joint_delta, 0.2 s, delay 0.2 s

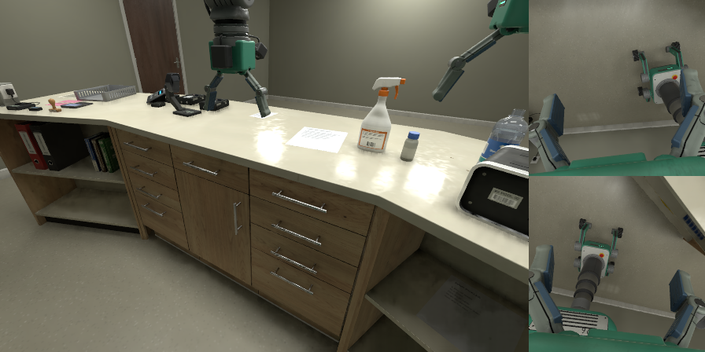R joints 150 -8 23 57 -5 -92 24, 541 -79 298, 0 -1 -100, 0 -100 1, 116. L joints 152 2 -2 71 -1 -80 -3, 564 330 236, 0 -1 -100, 0 -100 1, 116. Torso joints 230. Base. Head 26 28. Camera 128 55 361, 79 38 -47, 43 -90 1

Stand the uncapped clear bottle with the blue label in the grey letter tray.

R492486503479503490508500 L497512495499496503490500 B552539538 E500500
